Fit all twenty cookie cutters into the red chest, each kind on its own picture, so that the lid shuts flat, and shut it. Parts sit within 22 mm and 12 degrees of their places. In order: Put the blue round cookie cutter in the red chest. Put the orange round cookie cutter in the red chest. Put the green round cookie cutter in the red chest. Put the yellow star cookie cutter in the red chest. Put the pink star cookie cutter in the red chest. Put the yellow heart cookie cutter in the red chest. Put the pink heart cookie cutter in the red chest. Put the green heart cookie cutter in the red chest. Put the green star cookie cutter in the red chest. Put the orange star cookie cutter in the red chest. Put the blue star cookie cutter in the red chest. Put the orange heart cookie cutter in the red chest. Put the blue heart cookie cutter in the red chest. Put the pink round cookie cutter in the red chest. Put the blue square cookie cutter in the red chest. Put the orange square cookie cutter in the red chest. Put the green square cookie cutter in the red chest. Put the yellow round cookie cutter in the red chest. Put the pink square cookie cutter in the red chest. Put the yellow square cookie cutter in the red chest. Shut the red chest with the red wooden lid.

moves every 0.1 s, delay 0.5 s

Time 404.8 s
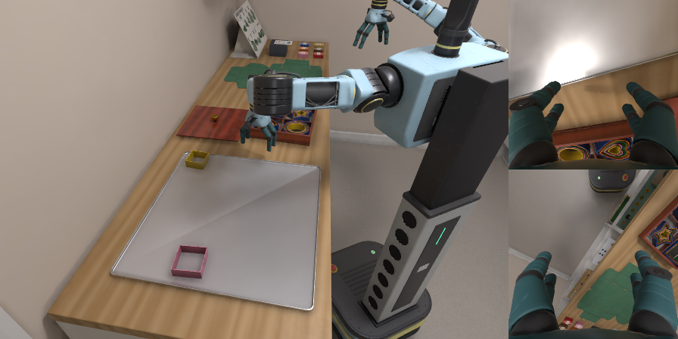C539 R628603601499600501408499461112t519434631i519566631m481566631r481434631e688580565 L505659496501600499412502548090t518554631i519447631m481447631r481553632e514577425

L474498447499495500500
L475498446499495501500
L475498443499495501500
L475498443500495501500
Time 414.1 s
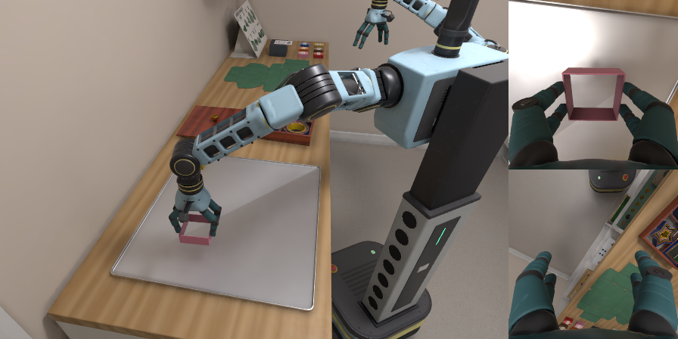C539 R628603601499600501408500461112t519434631i519566631m481566631r481434631e688580565 L465657398501600499401501513074t518546631i519455631m481455631r481546631e533568404

L518499550501501500500
L518499551
L518499551501502500500
L519500551
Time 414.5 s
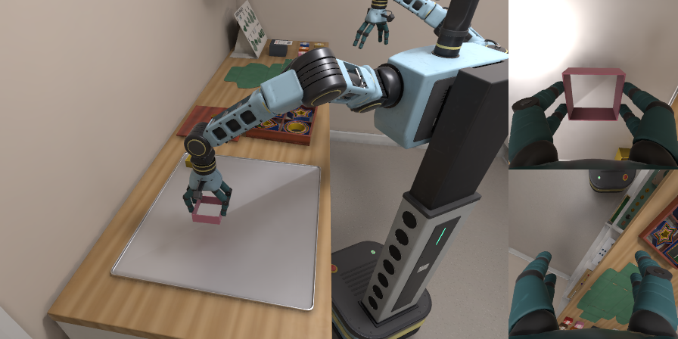C539 R628603601499600501408500461112t519434631i519566631m481566631r481434631e688580565 L471657416501600498401501515074t518546631i519455631m481455631r481546631e534560406

L519500551
L519500551501501500500
L519499550501502500500i500504500m500503500
L519499550e487505512
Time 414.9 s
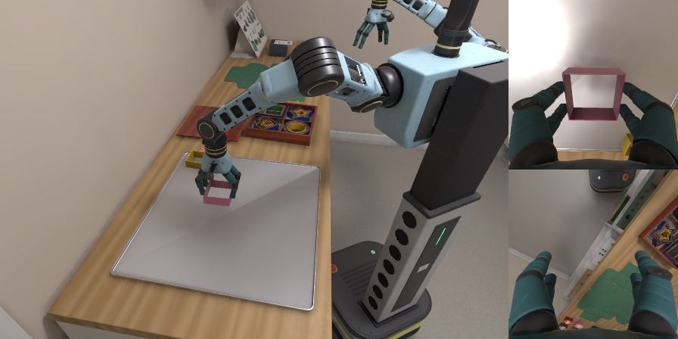C539 R628603601499600501408500461112t519434631i519566631m481566631r481434631e688580565 L477657434501600499401501516074t518546631i519455631m481455631r481546631e534556409

L519499550
L518499551501501500500
L518500551
L518499551500502500500
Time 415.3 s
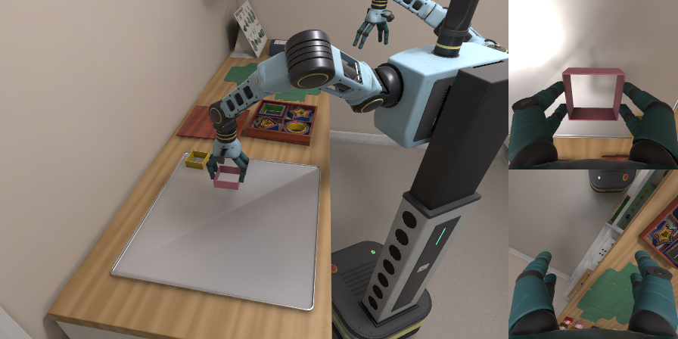C539 R628603601499600501408500461112t519434631i519566631m481566631r481434631e688580565 L483657451501600499402501517074t518546631i519455631m481455631r481546631e531554414

L518499551
L518499552501502500500
L518500553
L518500552
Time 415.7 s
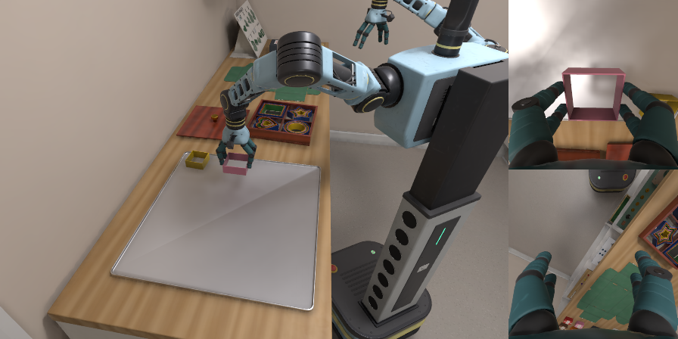C539 R628603601499600501408500461112t519434631i519566631m481566631r481434631e688580565 L489657469501600499402501519074t518546631i519455631m481455631r481546631e526556419

L518500552501501500500
L518500551501502500500
L518500550t500498501i500503500r500497501e489603525
L518500549
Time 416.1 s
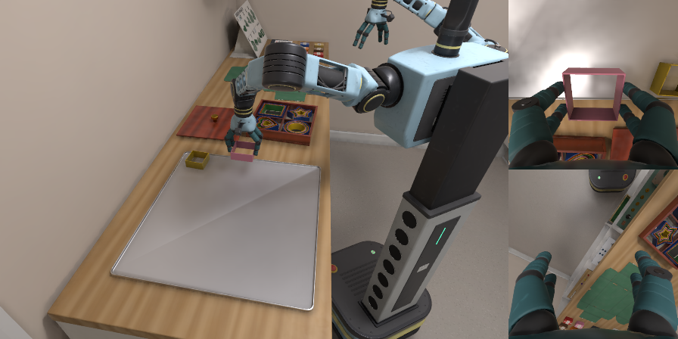C539 R628603601499600501408500461112t519434631i519566631m481566631r481434631e688580565 L494657487501600498402501521074t518546631i519455631m481455631r481546631e519562425

L519500551
L520499553500501501500t500495500i500508500m500508500r500492500
L520499554500502501500t500491500i500514500m500513500r500486500
L519497554t500490500i500515500m500515500r500484500
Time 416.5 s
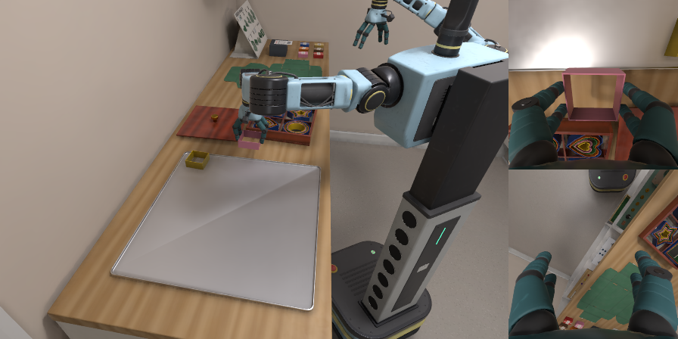C539 R628603601499600501408500461112t519434631i519566631m481566631r481434631e688580565 L501657506501600499403502523074t518546631i519455631m481455631r481546631e511581431

L519496552501503501500t500492500i500513500m500513500r500487500e508511556
L519496551t500494500i500511500m500511500r500489500
L519497551t500495500i500509500m500509500r500491500
L519499551501502501500t500496500i500508500m500508500r500492500
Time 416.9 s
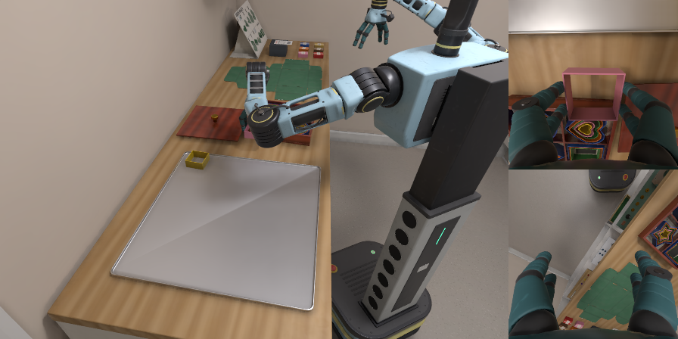C539 R628603601499600501408500461112t519434631i519566631m481566631r481434631e688580565 L506657523502600499403502523073t518545631i519455631m481455631r481545632e512611445

L519500551i500507500m500507500r500493500
L519500550501502501500m500506500r500493500
L518499550501502501500
L518499548501502501500
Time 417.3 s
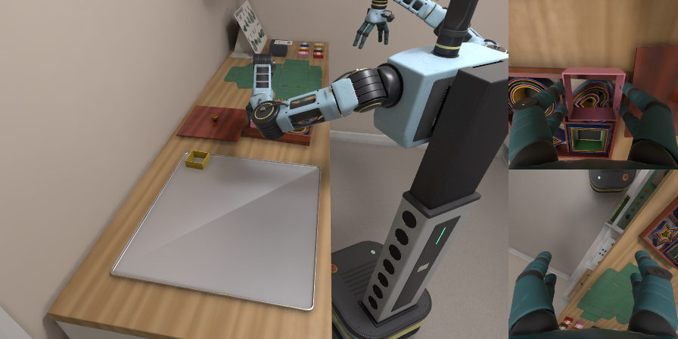C539 R628603601499600501408500461112t519434631i519566631m481566631r481434631e688580565 L512657541502600499403502525073t518545631i519456631m481456631r481545632e515618464

L517498546
L514498541501502502500
L511499535
L507500525
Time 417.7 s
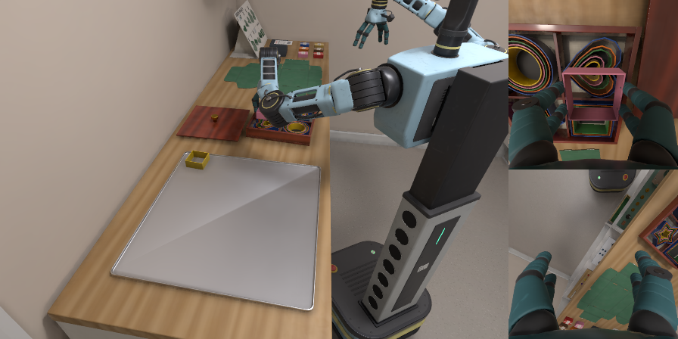C539 R628603601499600501408500461112t519434631i519566631m481566631r481434631e688580565 L518657559502600498404503526073t518545631i519456631m481455631r481545632e521618482

L504501516
L501501507
L501501502
L500503499
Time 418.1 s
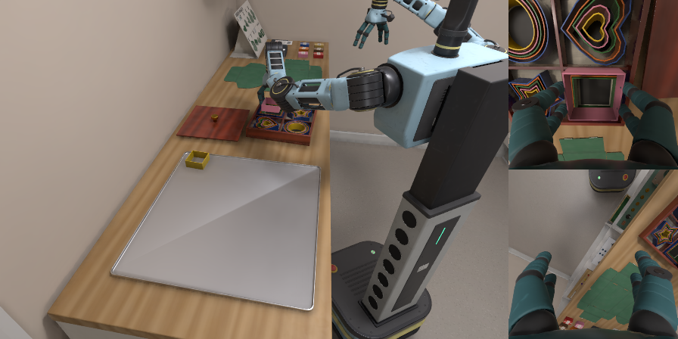C539 R628603601499600501408499461112t519434631i519566631m481566631r481434631e688580565 L524657574502600498404503528073t518545631i519456631m481455631r481545632e531613498

L500505498501500500500
L500506498
L500505498
L500503499
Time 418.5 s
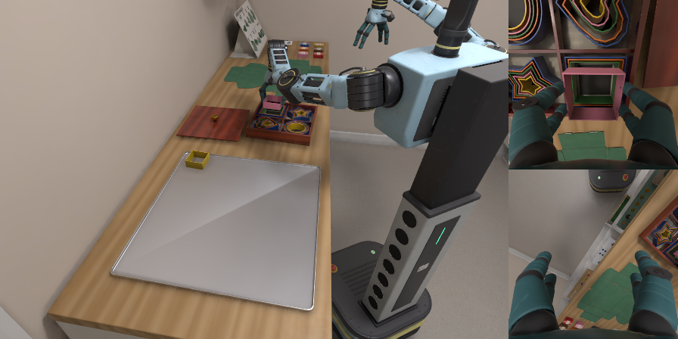C539 R628603601499600501408499461112t519434631i519566631m481566631r481434631e688580565 L525658580501600498404502529073t518545631i519456631m481455631r481545632e536609505

L500502498
hold
L501500498
hold
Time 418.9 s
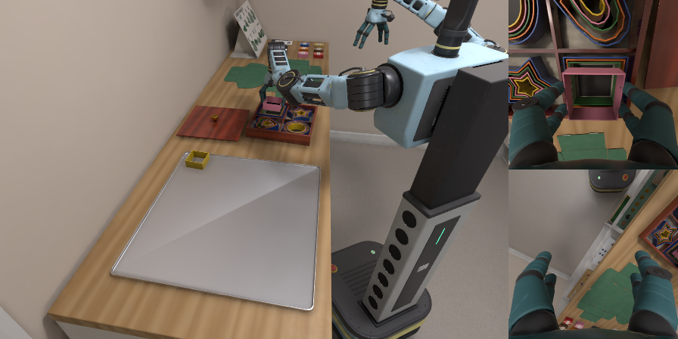C539 R628603601499600501408499461112t519434631i519566631m481566631r481434631e688580565 L525659580501600499404501529073t518545631i519456631m481455631r481545632e536610504

hold
hold
hold
L500499497
hold
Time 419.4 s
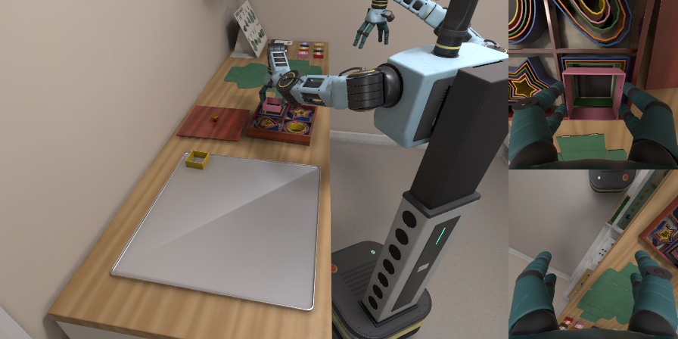C539 R628603601499600501408499461112t519434631i519566631m481566631r481434631e688580565 L525660580501600499404501529073t518545631i519456631m481455631r481545632e536611504

hold
hold
hold
hold
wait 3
